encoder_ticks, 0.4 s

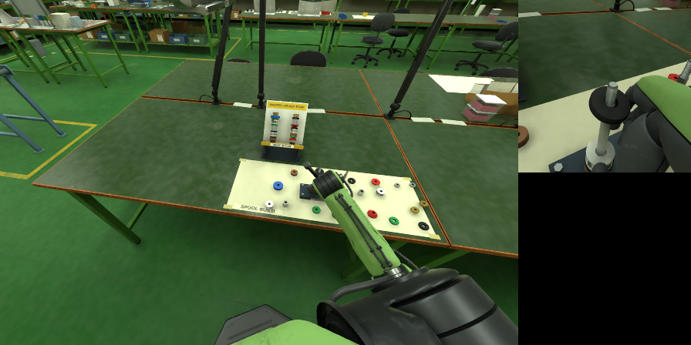R joints 2 33 111 -83 91, 505 -389 70, 42 12 -90, 27 -96 -1, 25, tips 16 19 107, 17 75 107, 6 43 74, -10 40 66. Torso joints 649. Base. Head -18 48. Camera 125 -25 663, 64 -21 -74, -31 -95 0
2070,2426,3310,1106,3088,25,16,19,107,17,75,107,6,43,74,-10,40,66,649,0,0,2048,1842,2593

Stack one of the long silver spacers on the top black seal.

2006,2454,3425,1035,3143,25,16,20,107,16,75,108,6,43,73,-10,40,66,649,0,0,2048,1844,2592
